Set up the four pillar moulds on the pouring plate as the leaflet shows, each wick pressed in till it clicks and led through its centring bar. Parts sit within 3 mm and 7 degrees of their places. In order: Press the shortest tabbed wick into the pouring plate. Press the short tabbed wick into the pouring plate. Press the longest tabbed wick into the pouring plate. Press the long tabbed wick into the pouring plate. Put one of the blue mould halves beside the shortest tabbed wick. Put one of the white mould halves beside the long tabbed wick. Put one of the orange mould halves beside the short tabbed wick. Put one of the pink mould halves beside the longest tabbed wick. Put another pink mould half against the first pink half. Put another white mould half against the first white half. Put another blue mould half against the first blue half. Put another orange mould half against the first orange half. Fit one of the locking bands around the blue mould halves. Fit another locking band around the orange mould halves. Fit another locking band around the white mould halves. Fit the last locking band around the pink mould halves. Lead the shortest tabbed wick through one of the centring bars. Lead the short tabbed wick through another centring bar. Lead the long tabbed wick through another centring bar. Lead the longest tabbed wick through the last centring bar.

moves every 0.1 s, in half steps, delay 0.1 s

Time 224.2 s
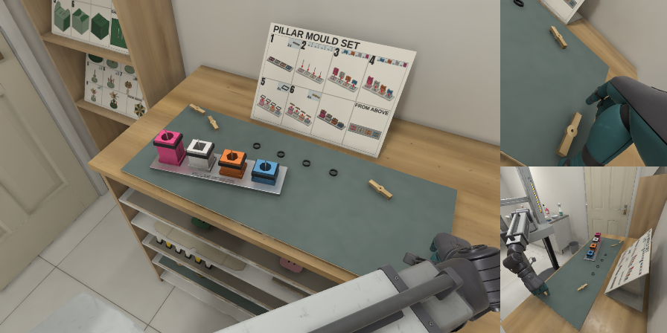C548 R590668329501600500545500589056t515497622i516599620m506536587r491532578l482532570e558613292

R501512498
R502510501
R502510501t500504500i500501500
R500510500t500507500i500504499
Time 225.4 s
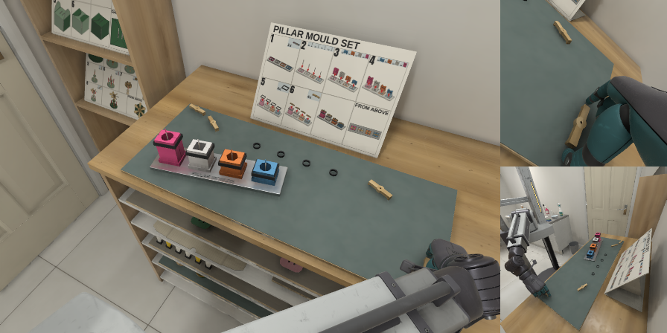C548 R590672328500600501545499589044t515509622i516598620m506536586r491532578l482532570e558617292

Rt500499500
Rt500494500i500505499
R502496501t500498500i500501500m500500499r500499499
R502490501t500507499i500493501m500498496r500499496l501499497
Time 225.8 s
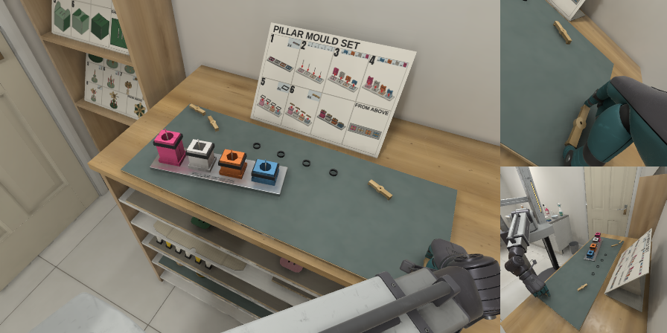C548 R590672328500600501545499589043t515508622i516595621m506536587r491532578l482532570e558617292

R502480501t500512499i500488502l502499496
R502470501t500497500i500501500m500500501r500500501l500500501
R502468501t500497500i500501500r500500502
R502474501t500506500i500491501m500501500r500500499l500501501
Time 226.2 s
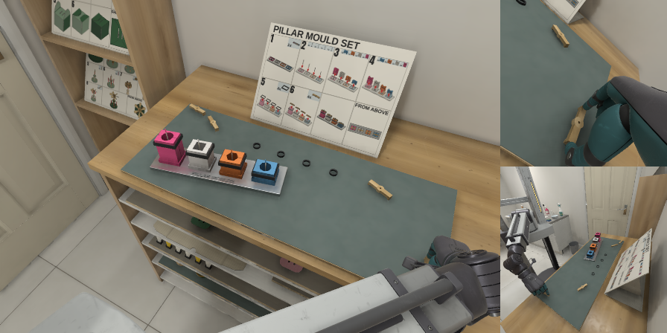C548 R590667328501600501545499589035t515513622i516590622m506535585r491531577l482531568e558612292

R502484501t500515498i500483501m501498496r500499496l502499496
R503492499t500497500i499500500m500501501r500501500l500501501
Rt500494501i499505500r500501502l500501503
Rt500493501i500503500
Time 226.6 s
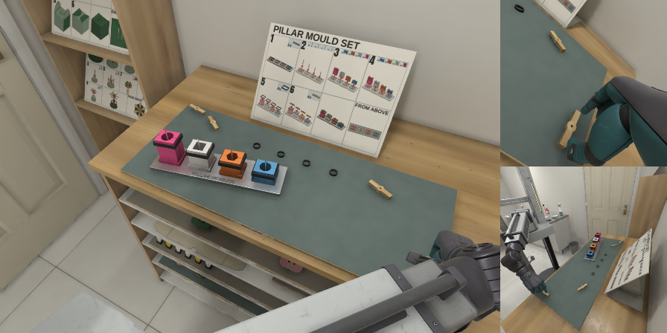C548 R590664328500600501545499589027t515517621i515583623m506535585r492531576l482532568e558610292

Rt500498500i500494500
Rt500504499i500488500m500499498r500499497l501500499
Rt500495500i500505500m500500501r500499500l500500501
Rt500491500i500512499m500500501l500500501
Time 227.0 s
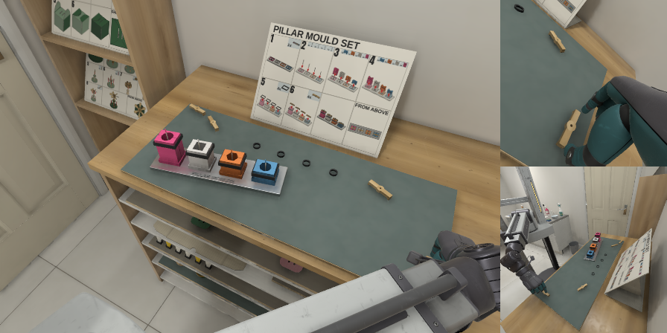C548 R590664328500600501545499589027t515514622i515577623m506536586r492531578l482532569e558610292

Rt500487500i500516498
Rt500490500
Rr500500499
hold
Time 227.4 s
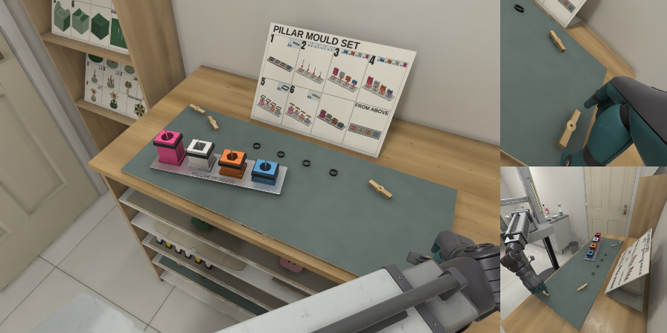C548 R590664328500600501545499589049t515501622i515593621m506536587r492531579l482532570e558610292

R501502505499502502500
R506502513
R509504517498502499500
R506510510
